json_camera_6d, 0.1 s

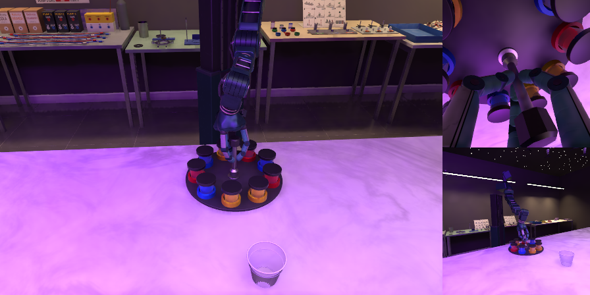R 41 30 1039, 14 95 30, 46 21 -86, 8, tips 0 -11 152, 11 6 152, -12 7 152. Base. Camera 671, 0 -84 -54
{"arm": {"position": [0.041, 0.030, 1.039], "rotation": [0.877, -0.254, 0.408, 0.461, 0.205, -0.864], "gripper": 0.008, "thumb": [0.000, -0.011, 0.152], "index": [0.011, 0.006, 0.152], "middle": [-0.012, 0.007, 0.152]}, "base": [0.000, 0.000, 0.000]}

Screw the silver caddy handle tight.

{"arm": {"position": [0.042, 0.030, 1.037], "rotation": [1.000, 0.006, -0.013, -0.014, 0.267, -0.964], "gripper": 0.000, "thumb": [0.000, 0.004, 0.144], "index": [-0.007, -0.004, 0.140], "middle": [0.006, -0.004, 0.141]}, "base": [0.000, 0.000, 0.000]}
